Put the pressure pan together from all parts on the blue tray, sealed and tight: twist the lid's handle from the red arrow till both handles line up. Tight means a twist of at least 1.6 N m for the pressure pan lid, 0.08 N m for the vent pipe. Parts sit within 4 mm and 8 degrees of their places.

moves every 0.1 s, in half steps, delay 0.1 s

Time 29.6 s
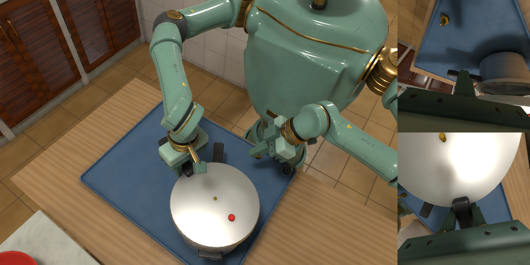C554 R492668339499600499422498437032e483611412 L539676357440580506491501400000e631639313

R503510503499500496500 L484510503500500518500
R503522503 L473518506504502531500
R501530501 L461522508506502543500
R503530503 L460524506505500544500
R503522503 L463522506503500540500
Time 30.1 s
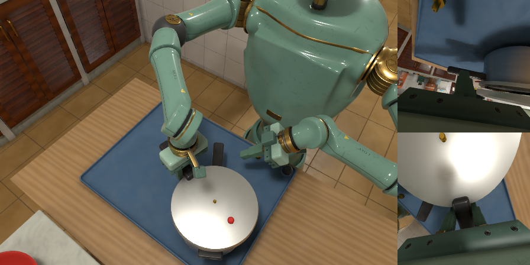C554 R493676340500600499422500437032e482615412 L530682358418557509490501400000e637654317

R501518501 L463520506503500527500
R500512500 L464518505501500513500
R500508500 L469516504
R500504500 L476512503
R503500500 L486506502
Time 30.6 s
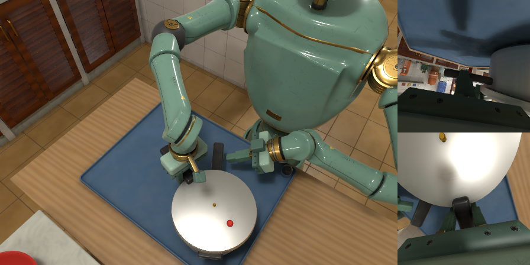C554 R492679340500600499422499437032e481618412 L522686359413549509490501401000e633664320

L494504503
hold
hold
hold
R503502500500500500514
R503502500500500500508
